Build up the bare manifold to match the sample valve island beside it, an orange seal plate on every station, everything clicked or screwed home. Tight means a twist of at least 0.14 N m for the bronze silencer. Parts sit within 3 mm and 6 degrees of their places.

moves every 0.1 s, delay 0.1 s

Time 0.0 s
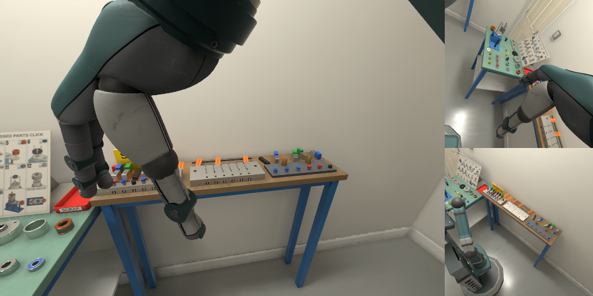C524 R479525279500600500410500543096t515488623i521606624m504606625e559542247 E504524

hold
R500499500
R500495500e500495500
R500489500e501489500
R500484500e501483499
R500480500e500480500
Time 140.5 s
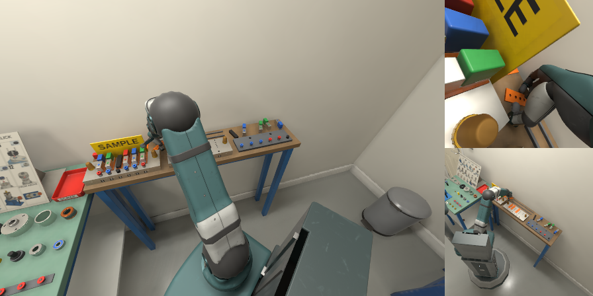C544 R418650410507599508436499577014t517526606i518566608m506544574e474548324 E447544

Rt500503500i500495500
Rt500503500i500495500
Rt500500499i500499500
Rt500503499i501497498m500500498
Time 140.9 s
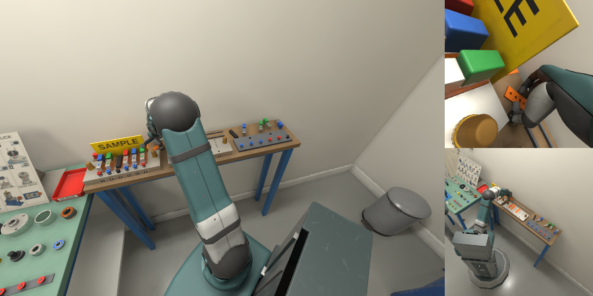C544 R418650410507599508436499577011t517527607i518563608m506544574e474548324 E447544

Rt500506498i501494497m500500497
Rm500500497
Rt501507498i502491496m500500497
Ri502491496m500500497
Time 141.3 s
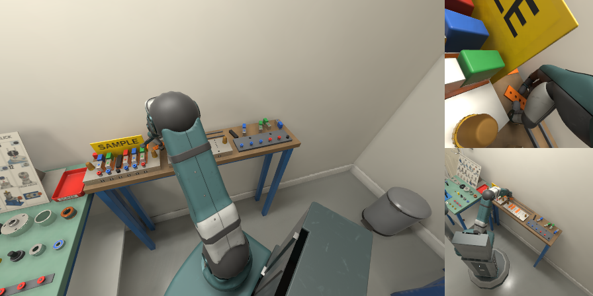C544 R418650410507599508436499577010t517529606i518564608m506544571e474548324 E447544

Rm500500497
Rm500500497
hold
R500498500m500500497
R500494500
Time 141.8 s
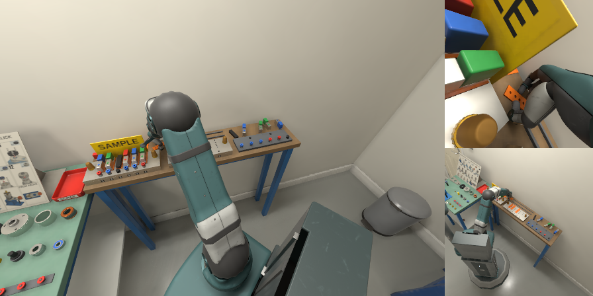C544 R418650410507599508436499577010t518529607i518564608m506544567e474548324 E447544

R503486501500499499500t500506497m500500497
R508482502500497497500
R518487503499494492500
R529495505498490487500m500501499
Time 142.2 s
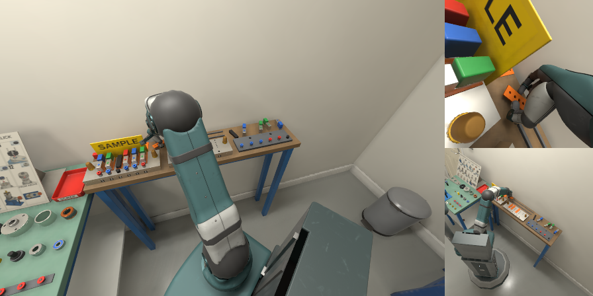C544 R420645410509599508435500576010t518529607i518563608m506544564e476546322 E447544

R543499507497484481500
R554499509496480478500
R559498511494478478500
R561498514492476479500
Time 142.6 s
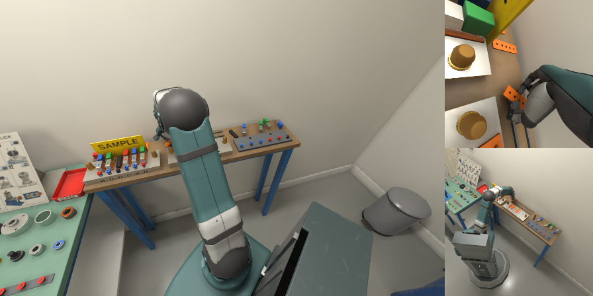C544 R437644412531595509423520560010t518529607i518563608m506545563e480546323 E447544

R562499518490475481500
R564499520488475483500
R563499523487475486500
R561498524486475488500
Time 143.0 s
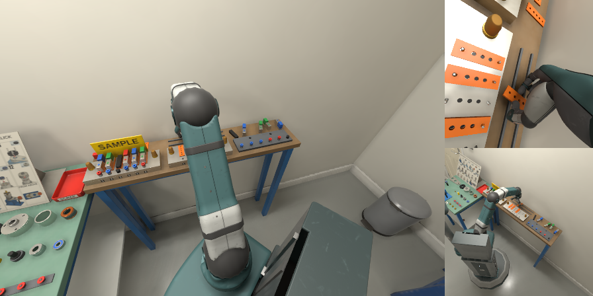C544 R463643419553584512417548526010t518529607i518563608m506545563e485549331 E447544

R554498523487477492500
R546498520488480495500
R535499515491485497500
R524500510494490499500
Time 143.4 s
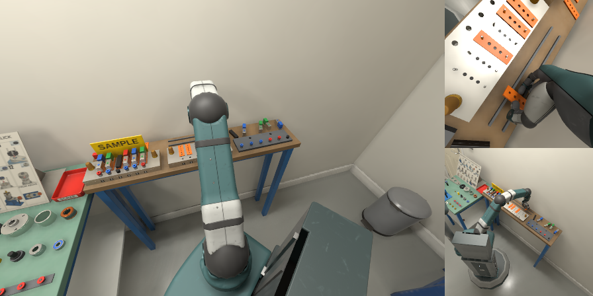C544 R485642428558580516421560489010t518529607i518563608m506545563e490558342 E447544

R512501505497495499500
R504502502
hold
hold
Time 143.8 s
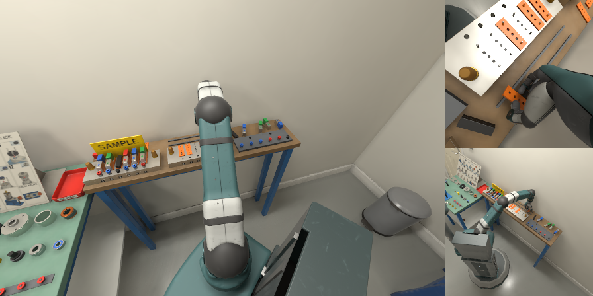C544 R491642430558580516423560478010t518529607i518563608m506545563e493562346 E447544

hold
R499504500500502500500
R499508500500504500500
R499509500
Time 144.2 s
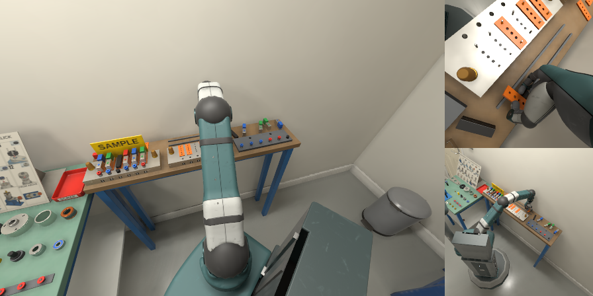C544 R491643430558580515423560479010t518529607i518563608m506545563e493562346 E447544

R500506500t500505498i501494497
R500503499t500502499i500498499
Rt500499500i500501500
Rt500496501i500503500
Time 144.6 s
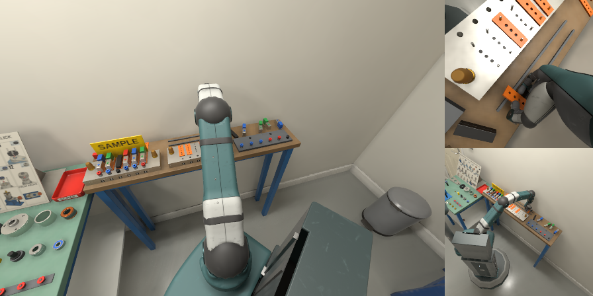C544 R491646430558580514423560481010t518529607i518563608m506545563e492563347 E447544

Rt500494500i500506500
Rt499493501i499509500m500499505
Rt499496499i498509499m500500506
Ri498508499m500500506
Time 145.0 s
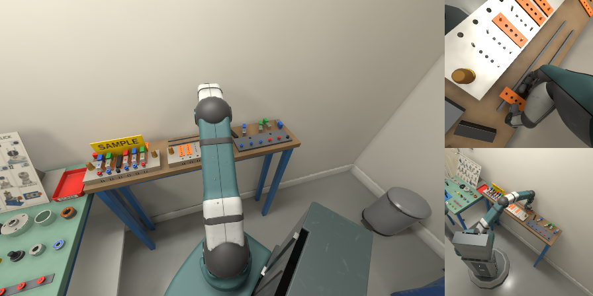C544 R491645430558580514422560481019t518522608i518569608m506544566e492562347 E447544

Ri498506500m500500506
Ri498505501m500499505
hold
hold
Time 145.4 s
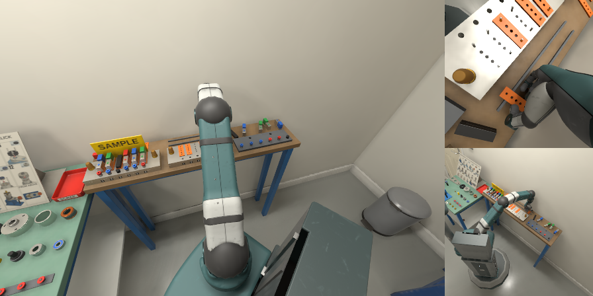C544 R491645430558580514423560481021t517521607i517572607m506543573e492562347 E447544

R499501501m500500501
R499500501
R500499500
R500498500i499503501
R500497500i499501501
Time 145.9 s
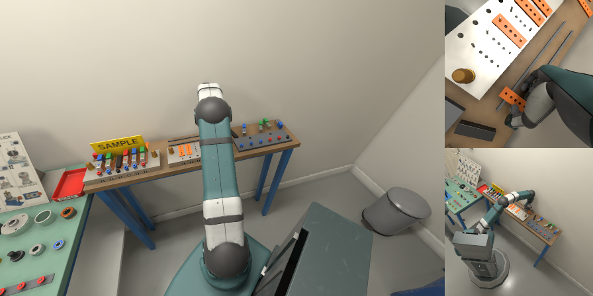C544 R491645430558580514423560481023t517521607i516575607m506543574e492562347 E447544

R500494500i500499501
R500491500i500497500
R500487500
R500485500i500498499
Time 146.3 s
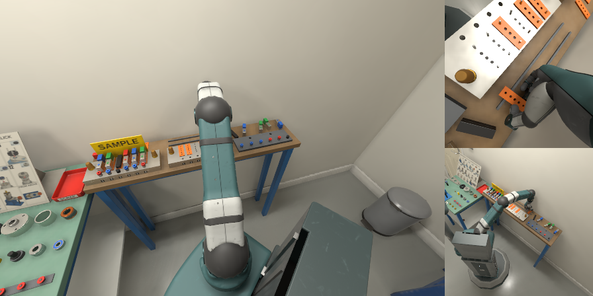C544 R491642430558580514423560481023t517521607i516575609m506543574e493562346 E447544

R500489500
hold
R500499500
hold
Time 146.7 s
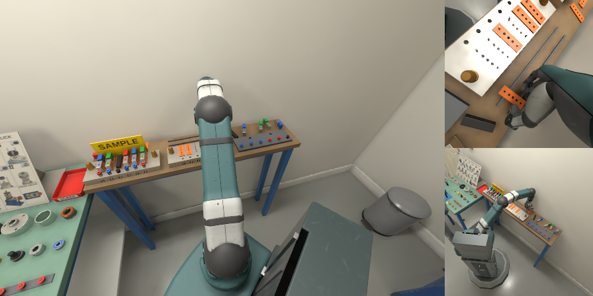C544 R491638430558580514423560481022t517521607i516573608m506543574e493561345 E447544

R500499499
R501494497
R502488493
R503487489
R504491487500501500500
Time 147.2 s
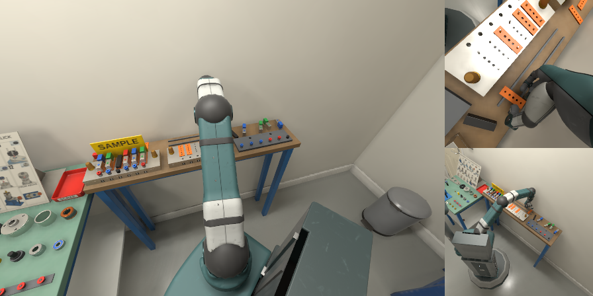C544 R492636429558580514423560481022t517521607i516573608m506543574e493559344 E447544

R503495492
R501498497
hold
hold
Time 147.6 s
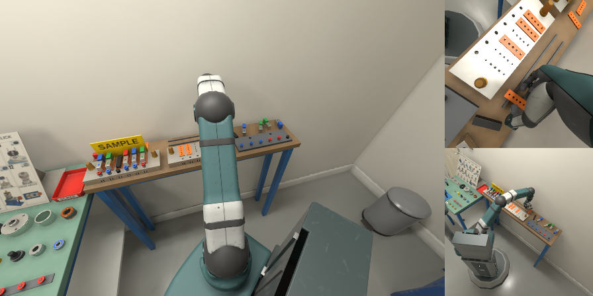C544 R493633425558580514422560481022t517521607i516573608m506543574e494556341 E447544

Rt500499501i500501502
Rt501495508i499507510
Rt501484515i498519516
Rt500473515i499526513
Rt498474508i500520506
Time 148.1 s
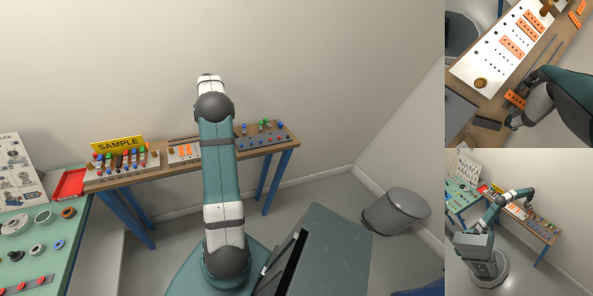C544 R493633425559580514422560481032t518515615i515582619m506543574e494556341 E447544

Rt499483502
Rt498493500i501505499
Rt499497499
hold
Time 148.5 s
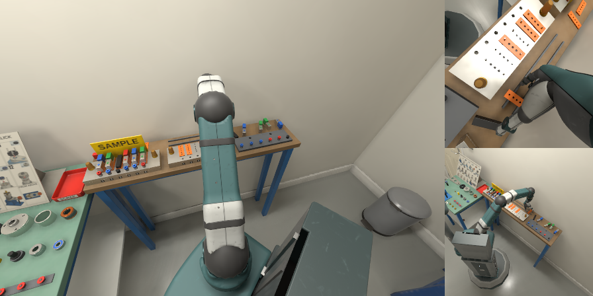C544 R493633425559580514422560481069t516489624i515603625m506543574e494556341 E447544

hold
hold
hold
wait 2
R500494501502504500500t500511502i500489502
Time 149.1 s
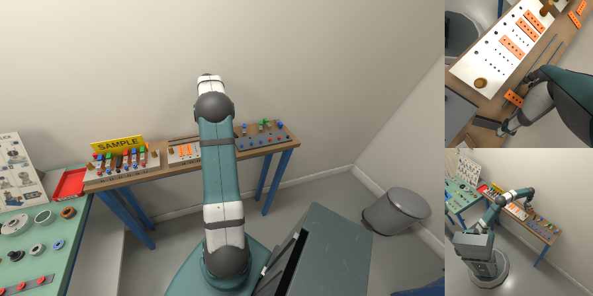C544 R493633425559580514422560481071t516488623i516605624m506543574e494556341 E447544

R500489502504509501500
R499494503510520502500
R499503506515531505500t500506501i500495501m500500499
R499508507518539508500t499502500i499499500m500501500
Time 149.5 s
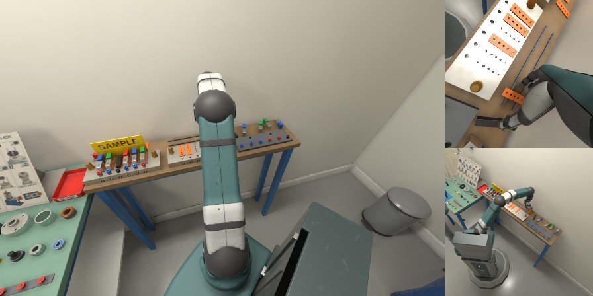C544 R492631426559580510419559504055t516499625i516595626m506543574e494554338 E447544

R499509508519542511500t500506501i500493501m500500499
R499510507520543515500t500513501i500486501m500500497
R500510507520542517500t500502500i500499500m500499500
R500509506519540520500t500506500i500496500m500500499
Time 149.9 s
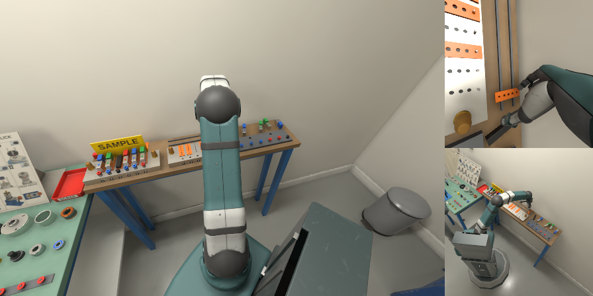C544 R492635429547588499432537564041t515508626i515584627m506544572e496548332 E447544

R501509505518536521500t500491499i500510499m500500502
R501507503515528518500i500507499
R501505502511519514500
R500503501506510508500
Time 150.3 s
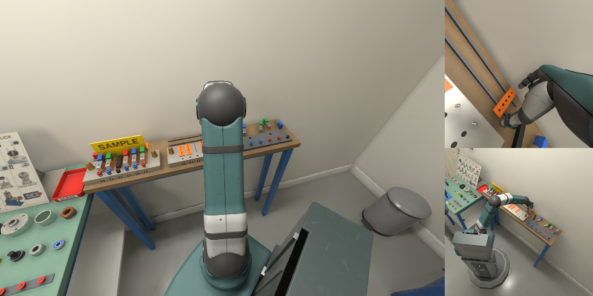C544 R492639431522597504465504593052t515501625i515593626m506543574e498545326 E447544

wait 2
R500499500500500500500
hold
R500501500
R500507500
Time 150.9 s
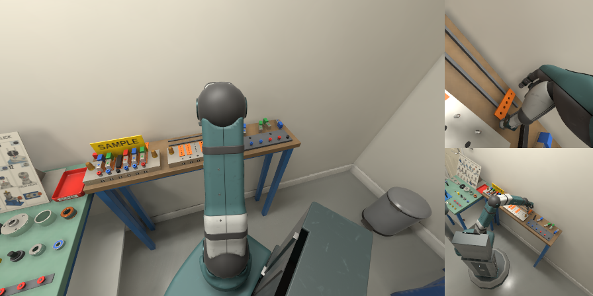C544 R491639432518598506470499596054t515500625i515594626m506543574e498544325 E447544

R500513500499500500500
R500515500
R500514500
R500508500
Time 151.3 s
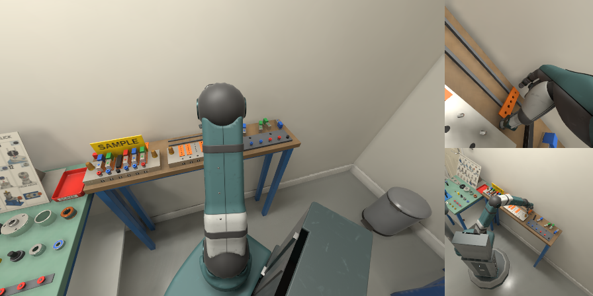C544 R491644432518598505470500596054t515500625i515594626m506543574e498545327 E447544

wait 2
Rt500503500i500496500
hold
Rt500503500i500496500
Rt500503500i500496500
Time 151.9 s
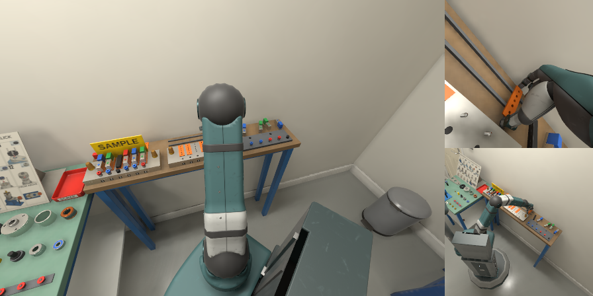C544 R491646432518598505470500596050t516502625i515591626m506543574e498546328 E447544

Ri500496500
Rt500503500i500496500
Rt500502500i500498500
Rt499505500i500495500m500500497
hold
Rt500506500i500493500m500500497
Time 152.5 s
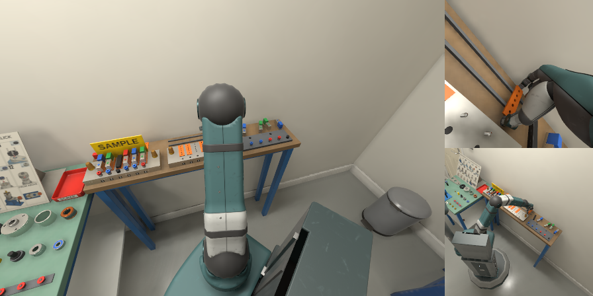C544 R491646432518598505470500596046t515504625i515588625m506543573e498546328 E447544

Rt501507500m500500497
Rm500500497
Rm500500497
R500498500
